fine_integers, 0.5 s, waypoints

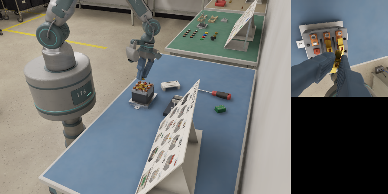R 434 149 144, -8 -31 -95, -25 -91 32, 10. Base. Camera 1017 -691 732, -45 69 -57, 84 54 -2
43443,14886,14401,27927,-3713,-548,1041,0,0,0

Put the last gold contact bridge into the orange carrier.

44038,18292,11830,28097,1739,443,8,-13,18,1
